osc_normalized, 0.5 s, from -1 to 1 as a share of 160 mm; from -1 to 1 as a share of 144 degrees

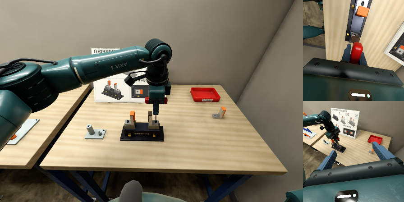R 263 -337 382, 82 36 -45, 45 -89 10, 110. L 451 -72 153, 1 0 -100, 99 -15 1, 17. Base. Head -8 39. Camera 114 -11 469, 77 -10 -63, -13 -99 0

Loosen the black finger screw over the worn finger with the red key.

[0.000, 0.000, 0.000, 0.000, 0.000, 0.000, -1.00, 0.007, -0.004, 0.052, 0.000, 0.000, -0.291, 0.99, 0.000, 0.000, 0.000, 0.000, 0.000]
